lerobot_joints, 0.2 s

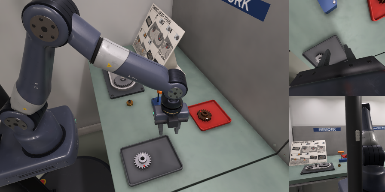R joints 21 39 80 0 61 -98, 516 -170 89, 0 0 -100, 98 -22 0, 46. Torso joints 491. Base. Camera 309 -533 664, 22 68 -69, 95 -33 -2
{"j1.pos": 20.5, "j2.pos": 38.8, "j3.pos": 79.6, "j4.pos": 0.1, "j5.pos": 61.5, "j6.pos": -97.8, "grip.pos": 42, "t1.pos": 491.3, "forward.pos": 0.0, "left.pos": 0.0, "turn_left.pos": 0.0}

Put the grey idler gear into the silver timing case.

{"j1.pos": 24.1, "j2.pos": 34.6, "j3.pos": 86.7, "j4.pos": -0.1, "j5.pos": 58.8, "j6.pos": -101.2, "grip.pos": 42, "t1.pos": 491.3, "forward.pos": 0.1, "left.pos": 0.2, "turn_left.pos": 0.0}
